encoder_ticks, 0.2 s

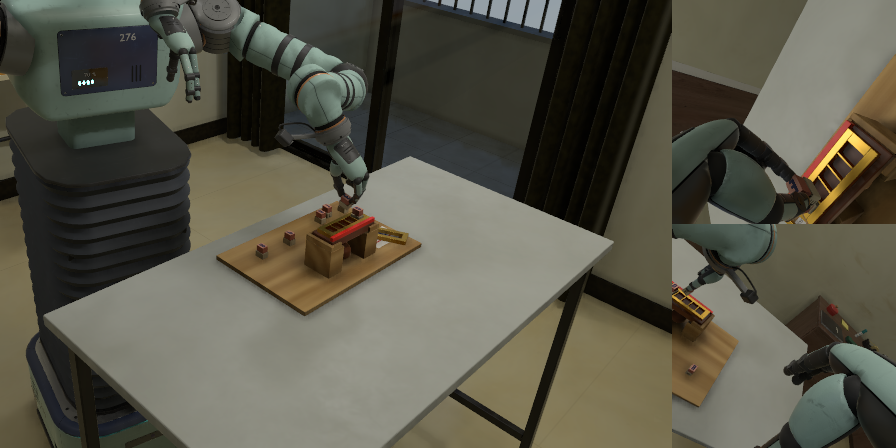R joints 131 35 -74 122 -130 116 -102, 339 50 1092, 0 0 -100, 100 0 0, 81, tips 13 -10 103, 18 89 104, 3 89 105. L joints 62 54 -38 104 98 -141 109, 539 276 924, -26 22 -94, -93 -31 19, 5, tips 13 -26 104, 13 -50 105, 6 -38 53. Torso joints 205. Camera 1392 -398 1489, -69 53 -50, 57 82 9
3538,2441,1209,3440,573,3363,887,81,13,-10,103,18,89,104,3,89,105,2753,2658,1611,3226,3161,446,3293,5,13,-26,104,13,-50,105,6,-38,53,205

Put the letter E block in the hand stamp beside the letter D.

3537,2441,1208,3440,573,3363,887,81,13,-10,103,18,89,104,3,89,105,2726,2650,1627,3210,3113,470,3221,0,13,-36,101,14,-41,102,6,-38,53,206
